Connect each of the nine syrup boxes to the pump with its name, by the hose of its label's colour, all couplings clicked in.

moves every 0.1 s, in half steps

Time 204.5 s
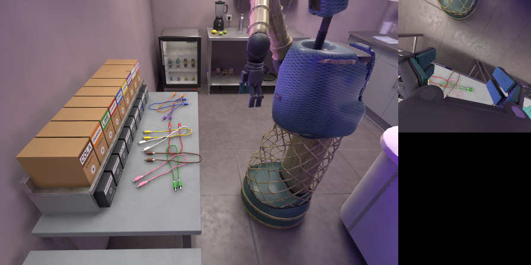C538 R555616462500600501518500402112e575507570

hold
B500500503
B500500510
B500500519
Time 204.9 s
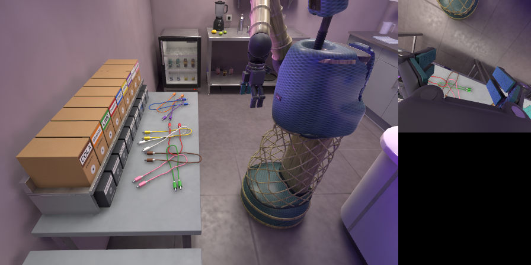C538 R557616460500600500520500402112e574507569

B500500528
R501500497 B500500537
B500500546
R501500497 B500500554
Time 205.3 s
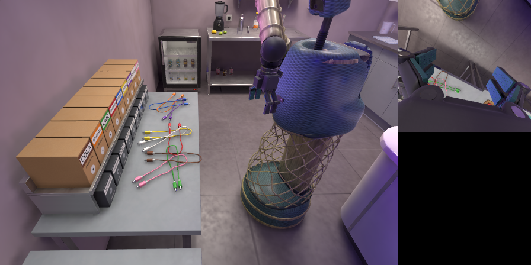C538 R567616448500600500532500405112e572507559

B500500561
B500500566
R502500499 B500500571
B500500575
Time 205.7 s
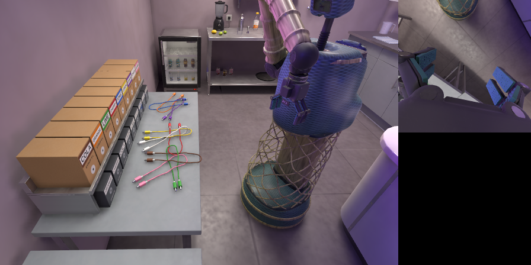C538 R589616430500600501551500414112e570507540

R502500499 B500500578
B500500580
B500500580
B500500579
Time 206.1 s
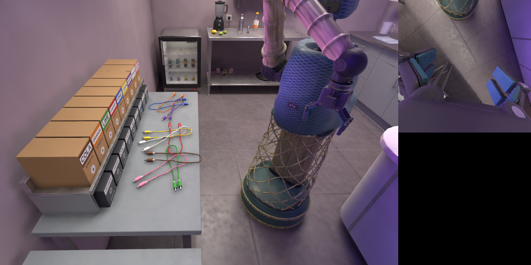C538 R619616415500600501570501429112e574507517

B500500576
B500500573
B500500569
B500500564
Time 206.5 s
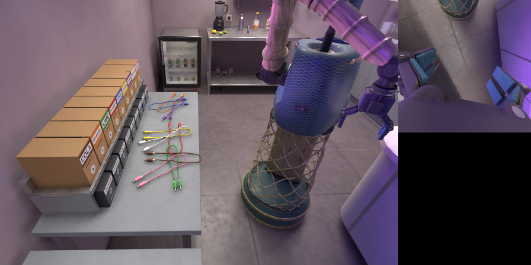C538 R648616408500600501584501446112e581507497

B500500557
B500500550
B500500542
R498500501 B500500533
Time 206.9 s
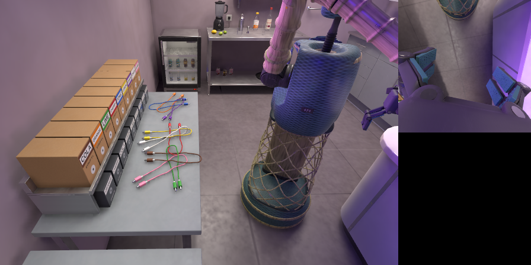C538 R667616407500600501591501459112e589507485

B500500524
R498498501 B500500514
R496498501 B501500505
B507500501
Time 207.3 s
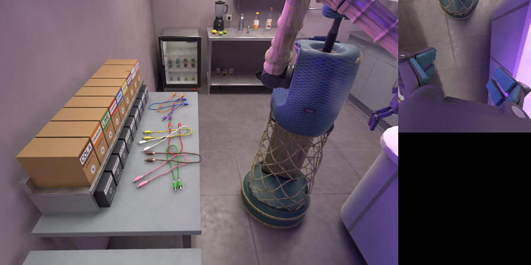C538 R672616407500600500593501462112e592507482

B518500500
B529500500
R499504492 B539500500
B548500500
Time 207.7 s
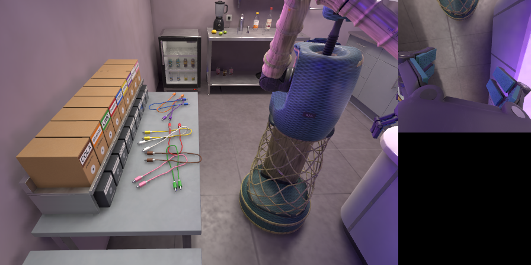C538 R666616394500600500593500462112e587507470

B556500500
B561500500
B563500501
B564500501
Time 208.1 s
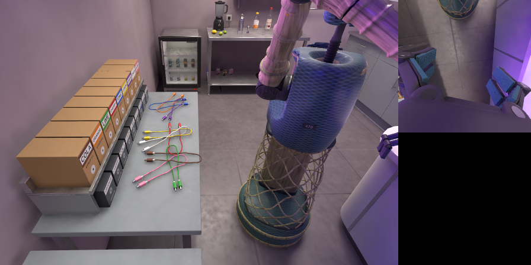C538 R656616368500600501593500462112e577507446

B562500501
B558500501
B552500501
B544500501
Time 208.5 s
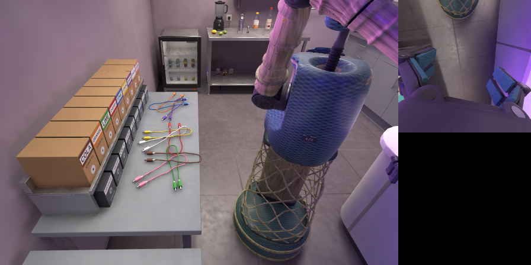C538 R647616346500600501593500463112e568507422

B534500500
B522500500
B510500500
B503500496
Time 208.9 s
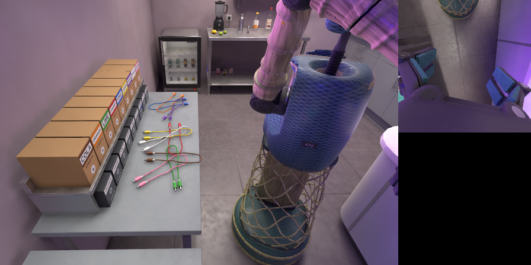C538 R644616338500600501593500463112e564507412

B500500489
B499500479
B499500470
R496500501 B499500461
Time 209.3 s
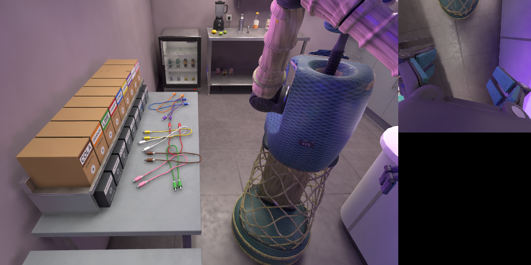C538 R635616338500600501590501456112e561507417

B499500453
B500500446
B500500439
B500500433
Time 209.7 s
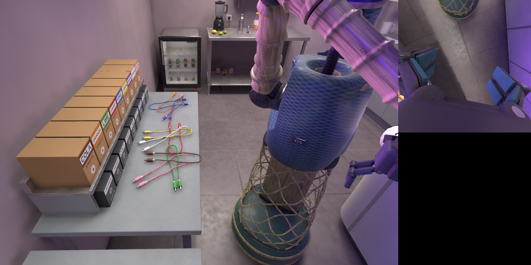C538 R611616340500600501581500441112e553507430

B500500429
R499498503 B500500425
B500500422
B500500420
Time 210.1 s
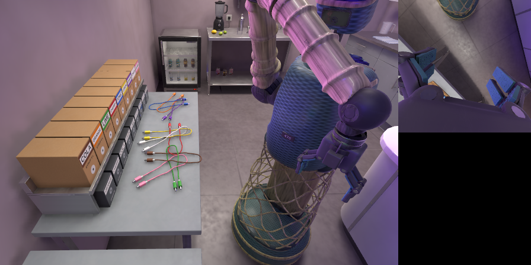C538 R581616350500600501565500424112e545507450

B500500420
B500500421
B500500423
B500500426
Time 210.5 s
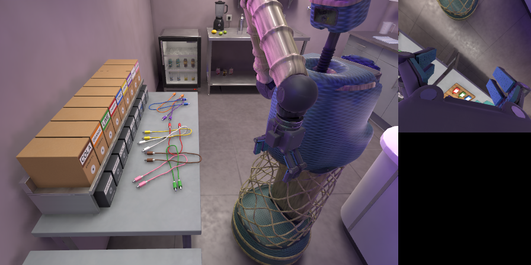C538 R553616367500600500545500411112e542507473

B500500430
B500500435
R501500497 B500500441
B500500448
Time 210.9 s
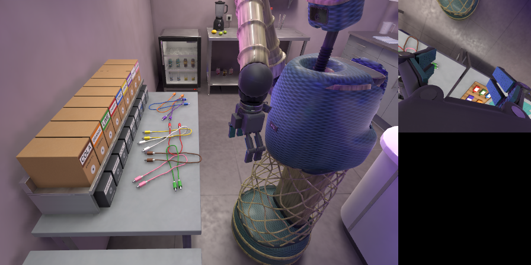C538 R534616385500600500527500404112e544507491

B500500455
B500500464
R502500499 B500500473
B500500482
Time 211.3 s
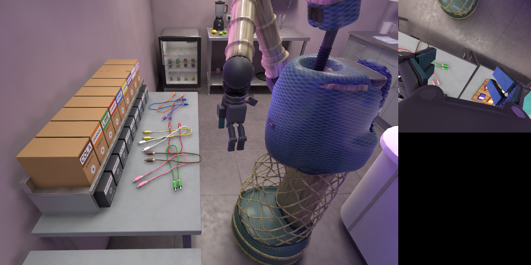C538 R526616396500600500517500401112e547507502

R503500497 B500500491
hold
R499500498
hold
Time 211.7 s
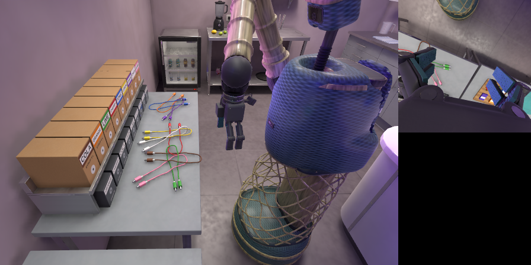C538 R525616396500600500516500401112e548507503

hold
R471500520500498500500
R439502540498496501500
R413502557498494501500e458516553
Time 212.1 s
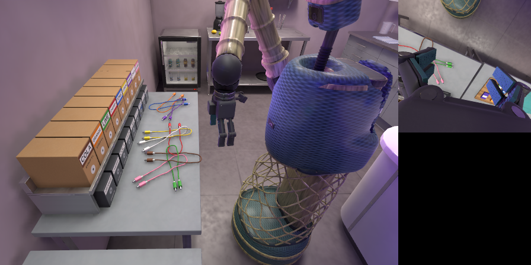C538 R517616402500600500518500402112e545507507

R401504565501490502500e454522559
R397504566501488502500e456522560
R399504566501486504500e458524560
R401502571499486504500e462524565
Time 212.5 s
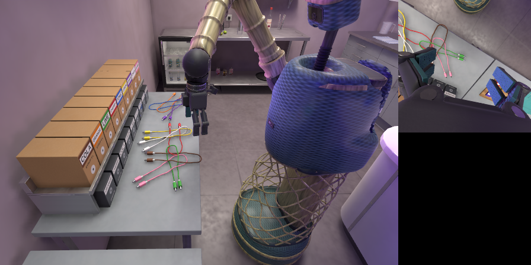C538 R494617417499600499528500404112e534513521

R405504578499486504500e467524569
R415504590499486504500e474522576
R426504597501486504500e482522581
R437504604501486504500e490522587
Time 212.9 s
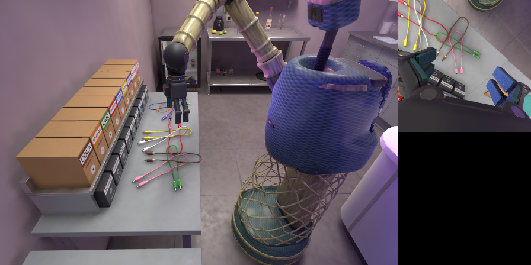C538 R476618437497600498538500407112e528518538

R446506607499486504500e496522594
R455508611499486504500e502522598
R463508615499484504500e507524601
R470506617501484502500e514526603
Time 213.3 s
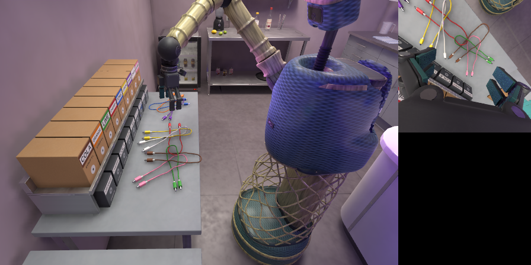C538 R467620462495600496549499413112e528524560

R477506620501486502500e521528605
R484506621501486504500e528530607
R488506621499486504500e534534607
R492508620499486503500e538540606
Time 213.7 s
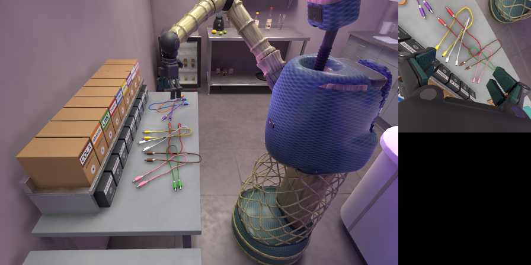C538 R464621486493600495557500418112e534531584

R495508621501486502500e541544602
R496508621501486502500e544548599
R496508621501486502500e547554596
R497506623501486502500e550558591
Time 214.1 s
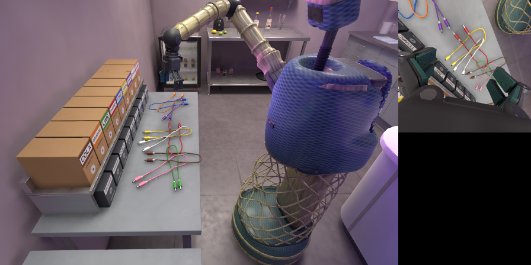C538 R462623516492599492567500426112e544543607

R499506622501488502500e551562589
R499506616501488502500e548562579
R496506606500490500500e544560566
R497506589502494499500e537550551
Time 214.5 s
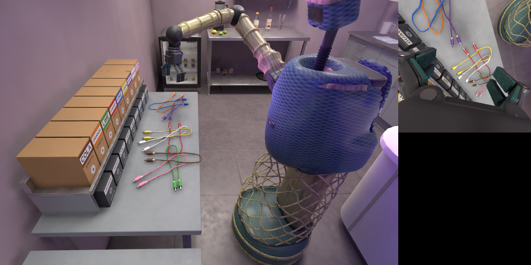C538 R462625541492599490573499432112e555557626

R498504572e531538538
R500500540
hold
hold
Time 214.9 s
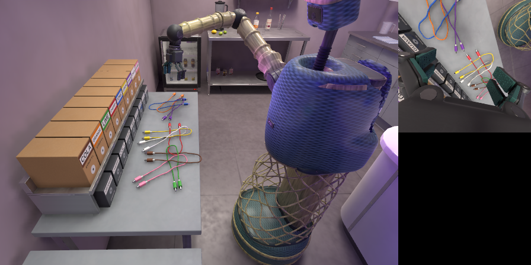C538 R462625549492599491573500432112e559563631

hold
hold
hold
R489534497
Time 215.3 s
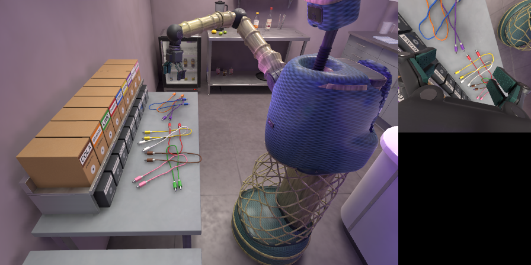C538 R462626548492599491573500432112e559563631

R476572491500498500460
R469600489500492500460e461518489
R465614490502488499460e451524486
R463620491502480499460e443524480
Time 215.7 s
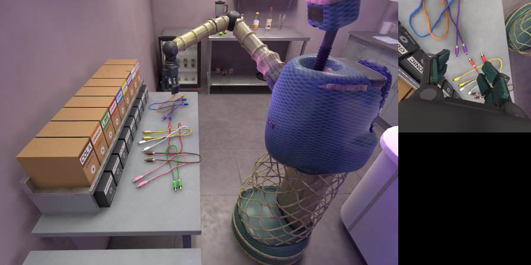C538 R455649547494599492578500437062e550566628

R464618493502476499471e442524476
R466610498504476501500e447526477
R468602500504478501500e448528477
R472582505501484502500
